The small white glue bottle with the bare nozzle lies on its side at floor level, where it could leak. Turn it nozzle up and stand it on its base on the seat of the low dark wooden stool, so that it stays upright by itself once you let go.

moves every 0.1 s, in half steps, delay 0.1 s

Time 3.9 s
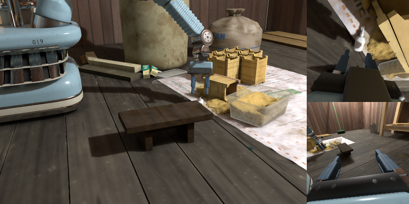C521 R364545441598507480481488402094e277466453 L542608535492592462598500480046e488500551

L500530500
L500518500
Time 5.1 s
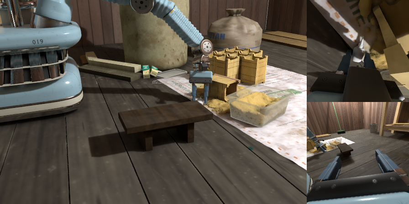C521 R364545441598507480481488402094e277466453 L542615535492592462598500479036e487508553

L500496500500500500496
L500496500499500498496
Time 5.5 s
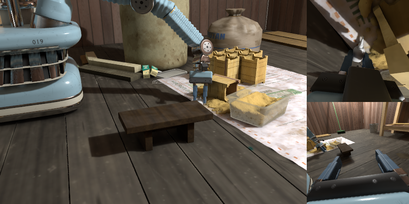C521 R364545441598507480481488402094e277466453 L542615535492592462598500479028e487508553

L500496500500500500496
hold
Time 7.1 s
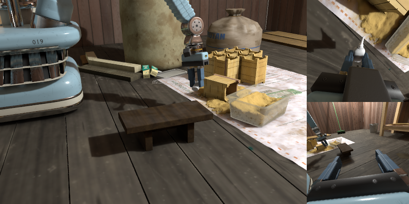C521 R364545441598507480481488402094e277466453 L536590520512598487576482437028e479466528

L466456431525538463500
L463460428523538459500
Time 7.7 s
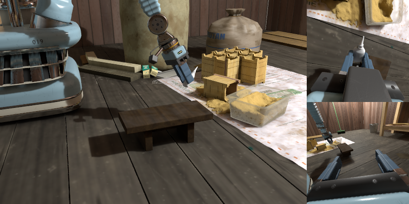C521 R364545441598507480481488402094e277466453 L524579497551586497533477409028e459456505

L457484425511540457500
L459488429510540459500
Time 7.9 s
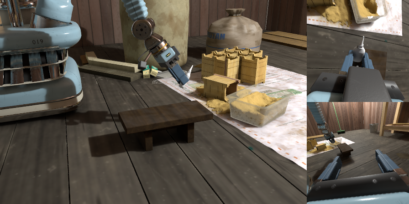C521 R364545441598507480481488402094e277466453 L519577489563578493516478404028e452458498

L458494431507542461500e454540452
L459500436507544461500e460546457
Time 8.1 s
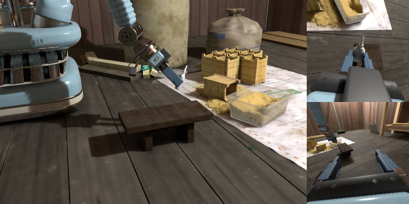C521 R364545441598507480481488402094e277466453 L515576481572568485498480402028e446461492

L463504441505544462500
L465508444504546465500
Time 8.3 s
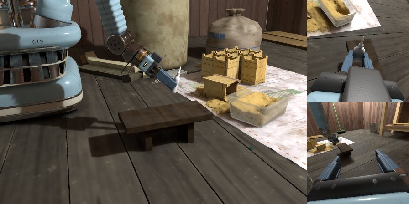C521 R364545441598507480481488402094e277466453 L511577474577558474479484403028e442467488

L468510452504544468500
L473514458505540472500
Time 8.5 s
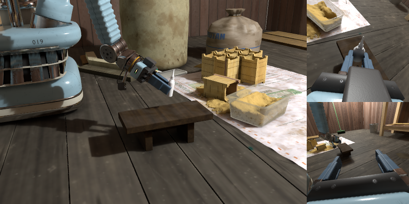C521 R364545441598507480481488402094e277466453 L507578468579549462462490408028e439473485

L476522463505532477500
L481528470504524485500
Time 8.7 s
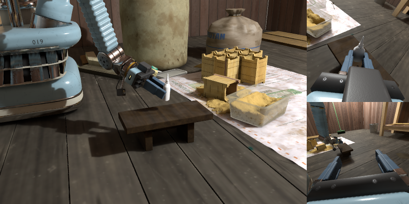C521 R364545441598507480481488402094e277466453 L504580464577542452449496414028e437480483

L486526480501514492500
L494518492
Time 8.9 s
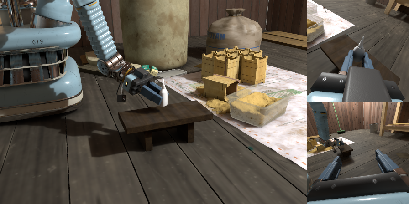C521 R364545441598507480481488402094e277466453 L502583461575539447442500418028e436485482

L499510498
hold
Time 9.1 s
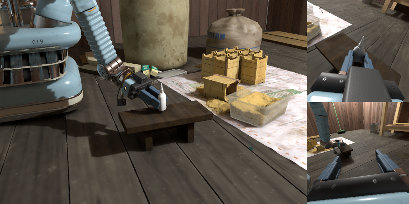C521 R364545441598507480481488402094e277466453 L502585460575538446441500419028e436486482

hold
hold
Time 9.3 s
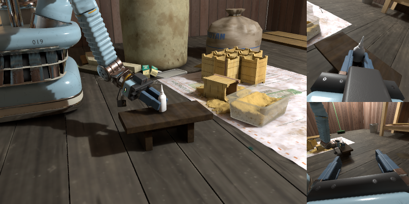C521 R364545441598507480481488402094e277466453 L502585460575538446441500419028e436486482

L498498501
L498502501501500502500
L500504500
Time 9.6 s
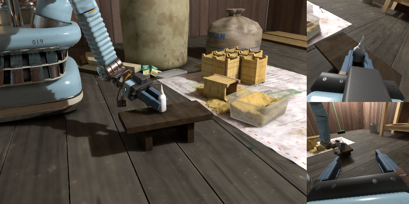C521 R364545441598507480481488402094e277466453 L502586460575539446441500419028e436486482

L500504500
L500504500
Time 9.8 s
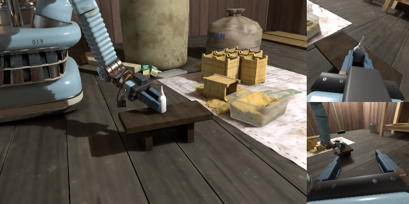C521 R364545441598507480481488402094e277466453 L502587460575539446441500419028e436487482

L501504502
L500496500
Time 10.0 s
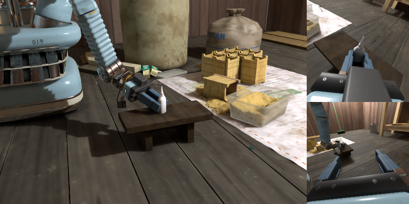C521 R364545441598507480481488402094e277466453 L502587460575539446441500419028e436488482

hold
L500498500
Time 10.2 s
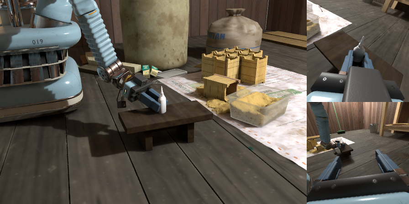C521 R364545441598507480481488402094e277466453 L502587460575539446441500419028e436487482

hold
hold
hold
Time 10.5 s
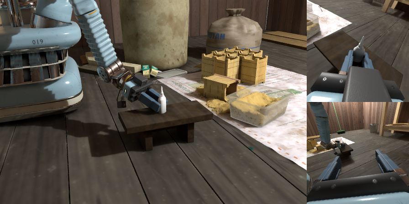C521 R364545441598507480481488402094e277466453 L502587460575539446441500419028e436487482

L501498502500500500522
hold
hold
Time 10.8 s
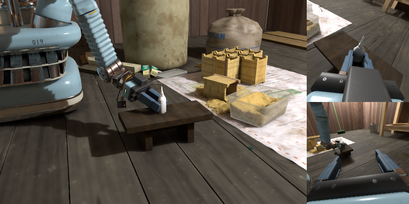C521 R364545441598507480481488402094e277466453 L502587461575539446441500419037e436487482

hold
L496494501500498500510
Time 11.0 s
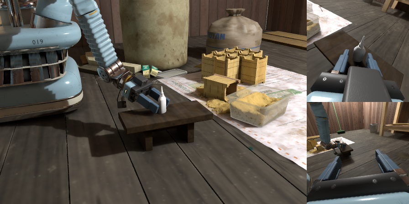C521 R364545441598507480481488402094e277466453 L502587461575539446441500419050e436487482

L485488510
L472480520500500500521
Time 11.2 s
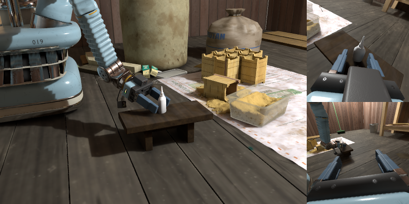C521 R364545441598507480481488402094e277466453 L501586461575539447442500418060e436486482

L456466531
L445454540500500500520
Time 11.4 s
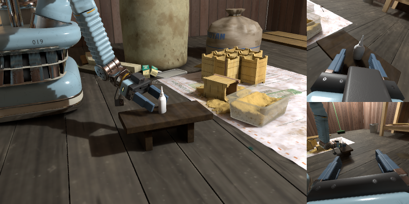C521 R364545441598507480481488402094e277466453 L498584464575539447442500419080e434483481

L441444542
L448438537
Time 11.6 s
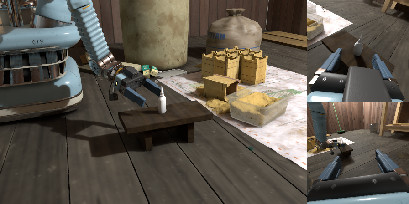C521 R364545441598507480481488402094e277466453 L491579468575540447442500419094e431478481

L459440529
L472448520
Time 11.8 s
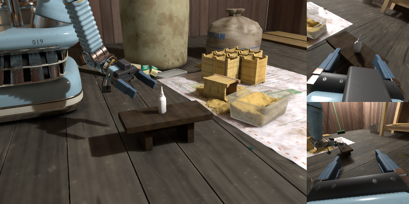C521 R364545441598507480481488402094e277466453 L486572472575540447442501419094e429472481

L485462513
L493474507
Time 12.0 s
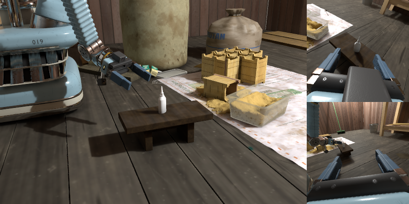C521 R364545441598507480481488402094e277466453 L483568474575540447442500419094e427468482

L497486502
hold
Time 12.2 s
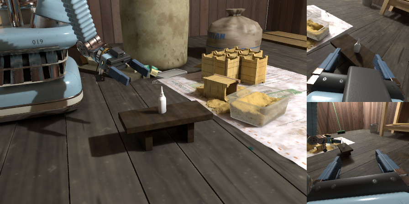C521 R364545441598507480481488402094e277466453 L483566474575540447442500419094e427467482

hold
hold
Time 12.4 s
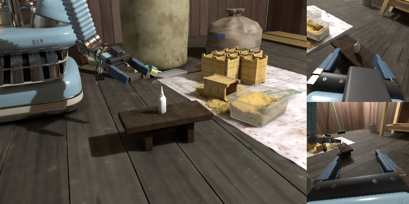C521 R364545441598507480481488402094e277466453 L483565474575540447442501419094e427467482

hold
hold
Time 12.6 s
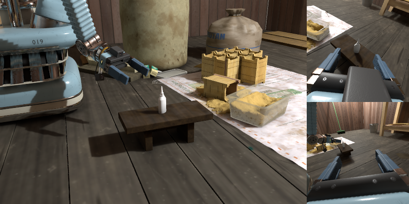C521 R364545441598507480481488402094e277466453 L483566474575539447442501419094e427467482

hold
hold
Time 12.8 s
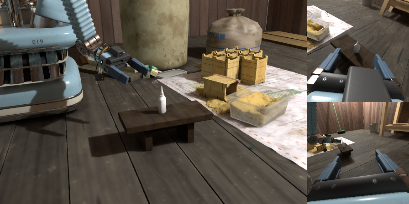C521 R364545441598507480481488402094e277466453 L483566474575539447442501419094e427467482

hold
hold
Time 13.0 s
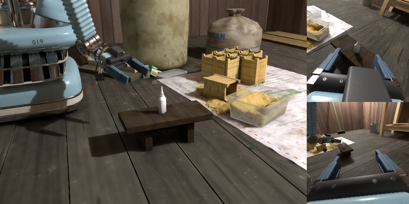C521 R364545441598507480481488402094e277466453 L483566474575539447442501419094e427467482

done
